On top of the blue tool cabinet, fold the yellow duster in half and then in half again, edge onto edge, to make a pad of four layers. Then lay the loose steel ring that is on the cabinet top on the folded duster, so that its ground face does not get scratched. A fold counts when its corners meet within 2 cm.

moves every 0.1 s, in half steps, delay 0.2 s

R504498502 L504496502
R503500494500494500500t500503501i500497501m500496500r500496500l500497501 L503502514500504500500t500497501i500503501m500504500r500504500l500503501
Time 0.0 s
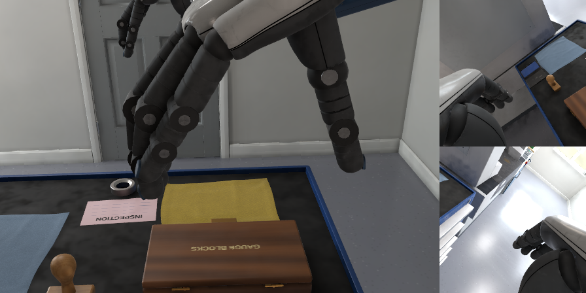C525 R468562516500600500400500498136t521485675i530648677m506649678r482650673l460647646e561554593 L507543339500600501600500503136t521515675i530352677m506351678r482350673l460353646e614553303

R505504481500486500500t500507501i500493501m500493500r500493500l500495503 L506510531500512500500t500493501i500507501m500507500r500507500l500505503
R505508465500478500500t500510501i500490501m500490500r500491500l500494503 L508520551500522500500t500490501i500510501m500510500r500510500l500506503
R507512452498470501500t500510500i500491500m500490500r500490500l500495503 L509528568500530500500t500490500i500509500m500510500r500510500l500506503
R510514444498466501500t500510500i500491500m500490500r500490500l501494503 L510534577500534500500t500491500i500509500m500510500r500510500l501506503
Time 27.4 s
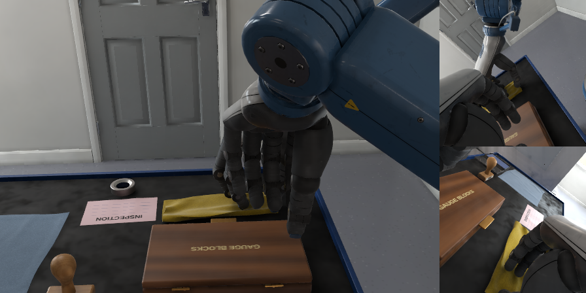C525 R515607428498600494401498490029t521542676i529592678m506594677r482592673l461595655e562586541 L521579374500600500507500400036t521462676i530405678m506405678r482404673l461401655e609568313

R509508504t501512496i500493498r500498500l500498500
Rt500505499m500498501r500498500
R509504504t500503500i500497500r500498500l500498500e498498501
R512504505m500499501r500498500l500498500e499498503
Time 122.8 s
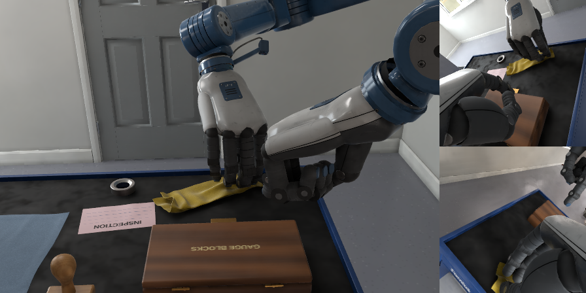C525 R510607448501600507531506405009t522552676i530582678m506582678r483578673l460581655e546547568 L530582374500600500576500435000t547389634i541344673m508443590r486446583l469447577e637569305

R504496500508500502500i500505500r500507500l500507500
R503496498509500504500i500504500
R502496499506500503500
R503496501504500502500i500502501
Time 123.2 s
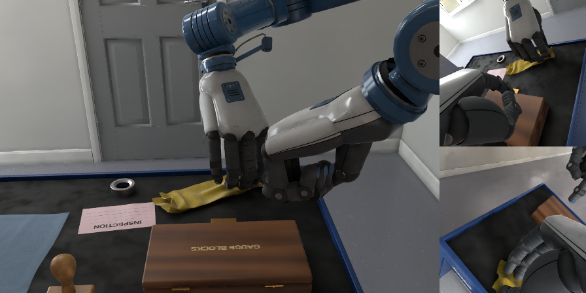C525 R510607449499599513531513406021t522545676i530588678m506588678r482589672l460591655e545544566 L530582374500600500576500435000t547389634i541344673m508443590r486446583l469447577e637569305

Ri500500501
hold
hold
R501500502
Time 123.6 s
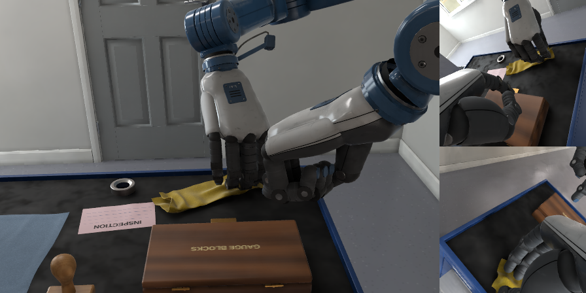C525 R510606449498599516531516406022t522545676i530589678m506589678r482589672l460592655e544543565 L530582374500600500576500435000t547389634i541344673m508443590r486446583l469447577e637569305

R503502501i501499500
R505502493
R510502485 L500498504
R511500480 L494502510500506500500
R510496481i500503500 L486504520503514501500
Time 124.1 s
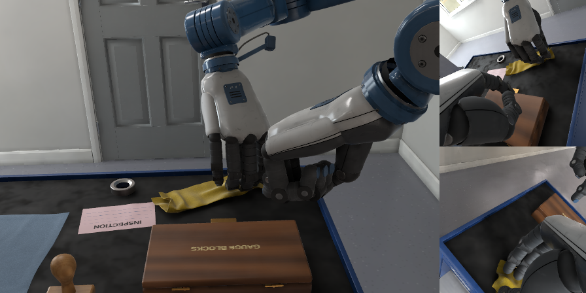C525 R511607447498599516531516406021t522545676i530586678m506588678r482589672l460592655e544544564 L529582374500600500576500435000t547389634i541344673m508443590r486446583l469447577e636569305

R506478490 L478506531504520502500
R504458500e492478493 L472510536504524502500
R504450511497502499500e495476507 L470510540505526504500
R507456521496508500500i499499500e503484526 L471510542506526503500
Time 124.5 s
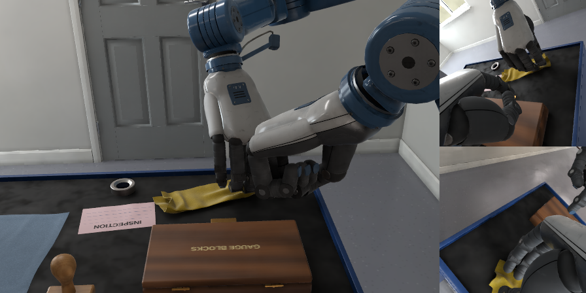C525 R512603444498599516531516406022t522545676i530589678m506589678r482589672l460592655e543542562 L524584380499600502566502425000t547389634i541344673m508443590r486446583l469447577e629572308

R511472531491518500500 L470510540506524503500
R511486535487524501500 L470510540506526503500
R510496542485528502500 L470510540506526503500
R512500546485530502500 L469512538506526503500
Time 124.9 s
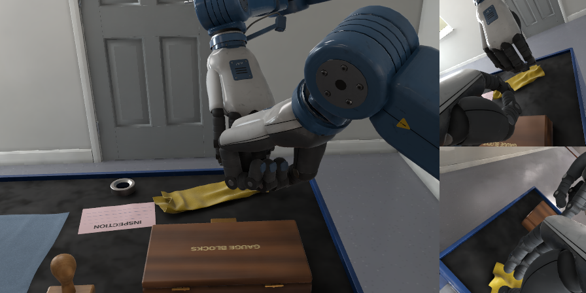C525 R513596449499599510520510403022t522545676i529588678m506589678r482589672l460592655e546540572 L517587388498600507549507413000t547389634i541344673m508443590r486446583l469447577e618576315

R515500547485530502500 L469512538505526504500
R515502547484528500500 L469512538505524504500
R515500547484528500500 L469510538506524503500
R515502547485530502500e549508571 L469510538506526503500
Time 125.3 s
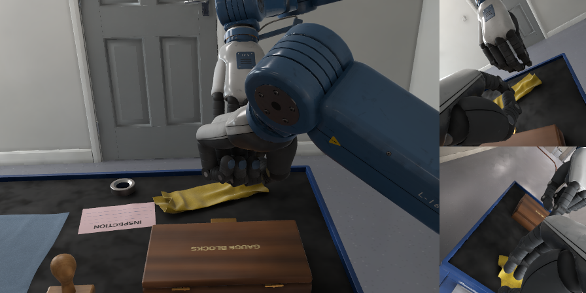C525 R516596458498600499497499400022t522545676i529588678m506589678r482589672l460592655e555544590 L510590397498599511531511406000t547389634i541344673m508443590r486446583l469447577e607580322

R515502547487530501500e552510567 L471510537505526504500
R515500547487528501500e553514562 L472510536504522502500
R514500540487524501500e549512550 L477506529504518502500
R511500531489518501500 L486504520501512502500
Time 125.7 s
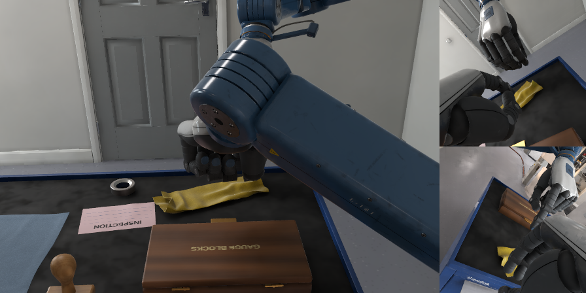C525 R518597467496599489475488404022t522545676i529588678m506589678r482589672l460592655e567547605 L503593405499599516513516402000t547389634i541344673m508443590r486446583l469447577e597581331

R509500520494512501500 L493500511501506502500
R508502509497506499500 L498500505501504502500
R504500502
R502498499500500500500
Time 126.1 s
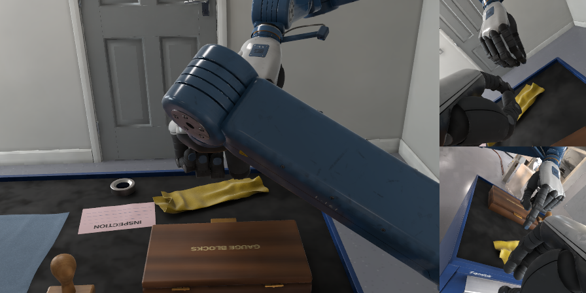C525 R520597472494598484465482408022t522545676i529588678m506589678r482589672l460592655e574548611 L501594408499599517506517402000t547389634i541344673m508443590r486446583l469447577e593581334

L501498502
L501498502
Ri501501500
Rt520507500i502519503m500507503r500501501
R501498502t553530489i504560497m499541508r499517504l498506500
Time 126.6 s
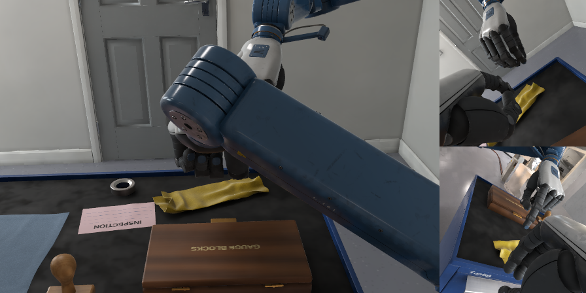C525 R520597472494598484465482408022t522545676i529588678m506589678r482589672l460592655e574548611 L500594408499599517506517402000t547389634i541344673m508443590r486446583l469447577e593581334

Rt566555467i505585481m499585497r496559501l493523500
R503498501t546572447i505581463m501597477r494585486l484557486
Rt502573440i504549468m502570469r495585465l485566472
Rt484546462i502521482m501539471r497552467l491545474
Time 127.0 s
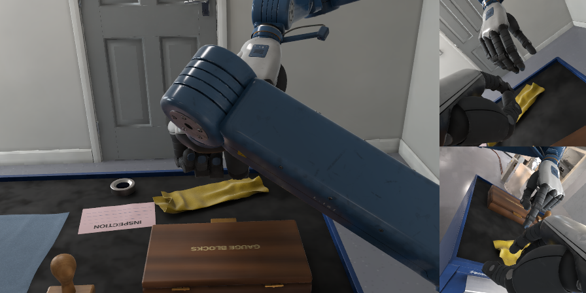C525 R520597472494598484465482408053t589588654i535667668m505659682r479634677l455611656e574548611 L500594408499599517506517402000t547389634i541344673m508443590r486446583l469447577e593581334

Rt488515489i501508491m500512490r500515489l498518485
Rt498498504i501498501m500489509r500498502l499507493
Rt496487516i503488511m500426531r502467521l501492506
Rt484479522i503469525m501364497r506393516l510437523
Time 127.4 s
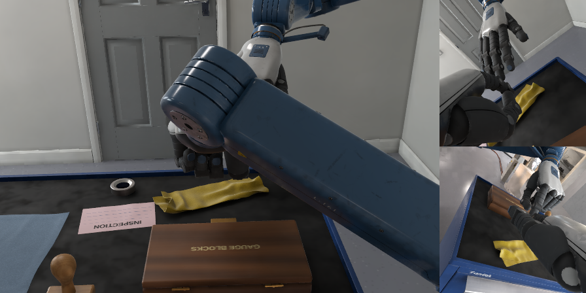C525 R520597472494598483465482408040t584645607i538701640m506711652r476699646l442669627e574548611 L500594408499599517506517402000t547389634i541344673m508443590r486446583l469447577e593581334

Rt470474520i502463525m501374434r509363460l523390491
Rt472481511m501433418r508406414l522405443
Rt481489505i500486507r503472429l523461437
Rt493497500m500499488l505496464
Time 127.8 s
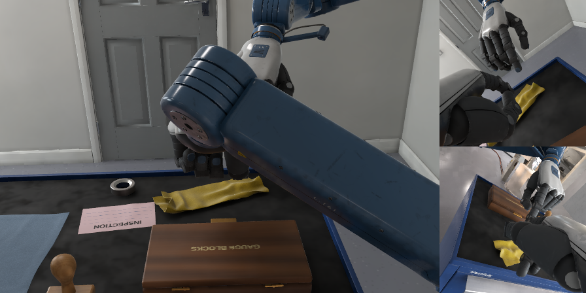C525 R520597472494599484465483408000t558619633i541664668m507559623r485561633l455568632e574548611 L500594408499599517506517402000t547389634i541344673m508443590r486446583l469447577e593581334

Rt499497501m500501492r500501494l499501489
Rt500498500m500502493l499501496 L503500505
R502504503t500498500l500501498 L504506523
R502512503t499499499 L506514543
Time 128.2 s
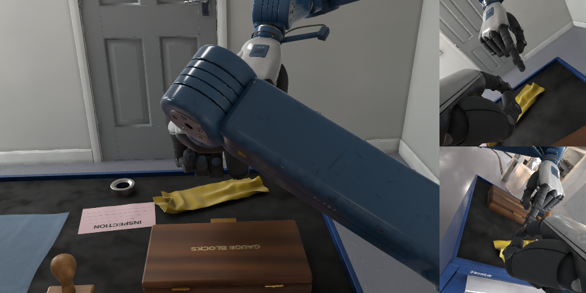C525 R520597472494598484465483408000t547612635i541656672m507556593r486553584l468553579e574548611 L500594408499599517506517402000t547389634i541344673m508443590r486446583l469447577e593581334

R500516504l501500499 L507520556
R500516504 L507520561
R503516505 L508522558
R503516505 L506524552
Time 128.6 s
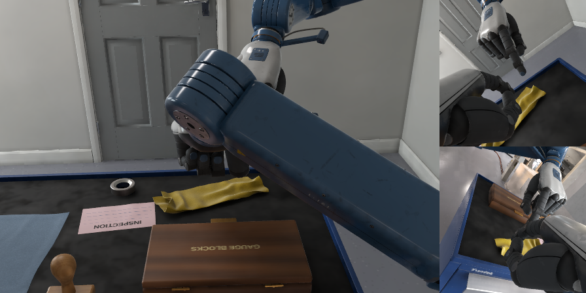C525 R519600472494598484465483408000t546611634i541656672m507557591r486553583l469554578e575549611 L501598417499599517506517402000t547389634i541344673m508443590r486446583l469447577e591585339

R502514503 L504524539
R502514503 L501522527
R502514503 L500524516
R499514503 L498524513
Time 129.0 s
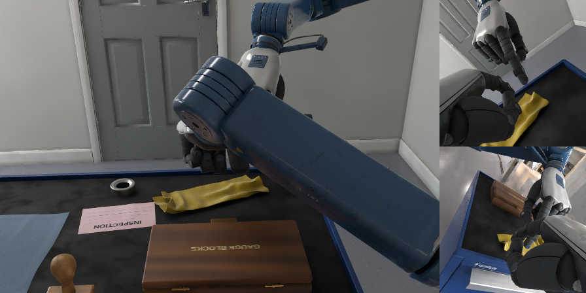C525 R519604473494598484465482408000t546611634i541656672m507557591r486553583l469554577e576551612 L502604427499599516506516402000t547389634i541344673m508443590r486446583l469447577e591588344

R501512502 L498524508
R503510501 L498520505
R503504501 L500510504
hold
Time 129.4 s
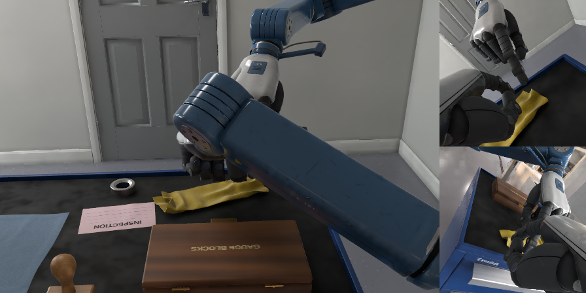C525 R519607474494598484465483408000t546611634i541656672m507557591r486553583l469554577e577552612 L501609430499599517506517402000t547389634i541344673m508443590r486446583l469447577e591590346

L502498499
hold
hold
hold
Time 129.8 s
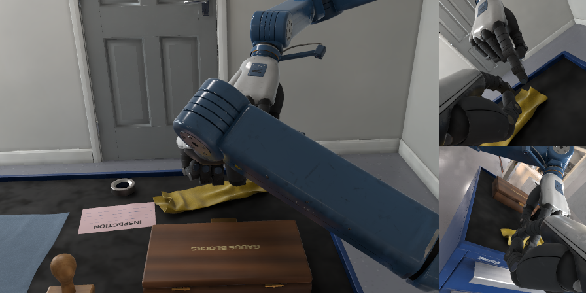C525 R519608474494598484465482408000t546611634i541656672m507557591r486553583l469554577e577552612 L500610430499599517506517402000t547389634i541344673m508443590r486446583l469447577e591590346

R502498499
hold
R502498499
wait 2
R502498495 L504504495
R502500492 L505508493
R504504491 L504512495
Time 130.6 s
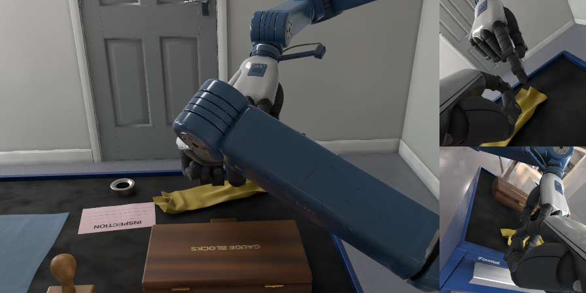C525 R519608473494598484465482408000t546611634i541656672m507557591r486553583l469554577e577552612 L501611430499599517506517402000t547389634i541344673m508443590r486446583l469447577e592590346

R503506494 L502510499
R502508496
R501512502 L503506501
R503514505 L503504501
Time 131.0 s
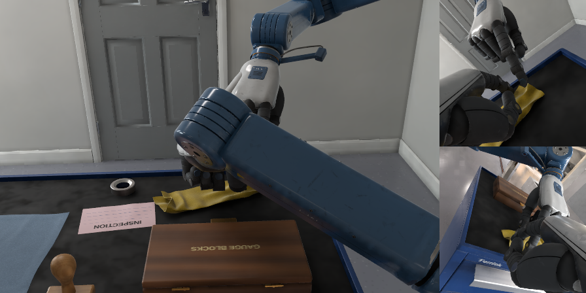C525 R519609472494598484465483408000t546611634i541656672m507557591r486553583l469554577e576553610 L501612429499598518506518402000t547389634i541342672m508443590r486446583l469447577e593591345

R505514509 Li499503501
R505512509
R505508509 Li499504501
R503506505
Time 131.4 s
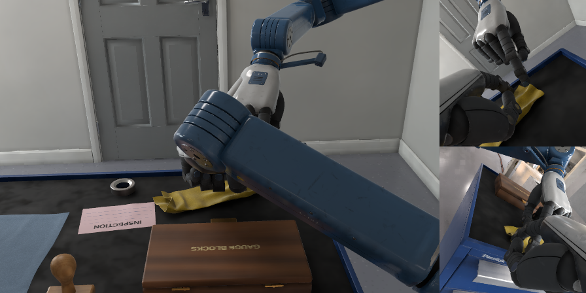C525 R520612473494598484465483408000t546611634i541656672m507557591r486553583l469554577e577554611 L501613429499598519506519402000t547389634i541342672m508443590r486446583l469447577e593591345

R503504501
R502502499 Li499504502
Li499505502
hold
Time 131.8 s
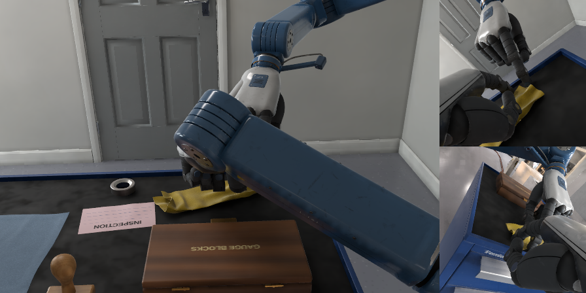C525 R520614474494598483465482408000t546611634i541656672m507557591r486553583l469554577e578555612 L501613429499598519506519402000t547389634i541343672m508443590r486446583l469447577e593591345

R503500501
hold
Li499505502
Ri500498501 Li499506502
hold
Li499506503
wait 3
Li500505502
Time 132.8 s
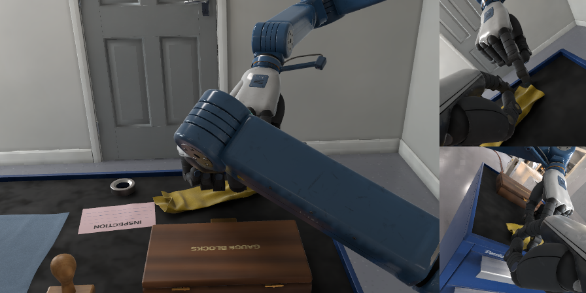C525 R520614474494598483465482408000t546611634i541657672m507557591r486553583l469554577e578555612 L501612429499598519506519402000t547389634i541344673m508443590r486446583l469447577e593591345

hold
hold
Ri499498500 Li500504501
hold
Ri500498500 Li499505501
hold
Ri500498501 Li499506502
hold
hold
hold
Ri500498501
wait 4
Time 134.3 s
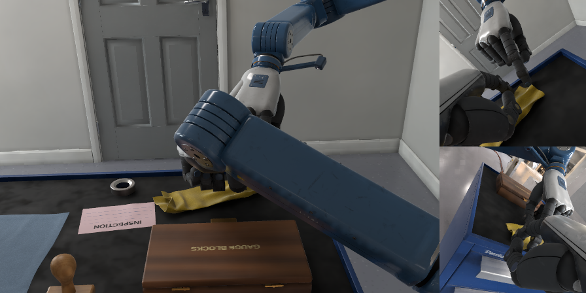C525 R520614474494598483465482408000t546611634i541656672m507557591r486553583l469554577e578555612 L501613429499598519506519402000t547389634i541344672m508443590r486446583l469447577e593591345

Li499506503
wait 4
Ri501499501
Li500505501
hold
Li500506502
hold
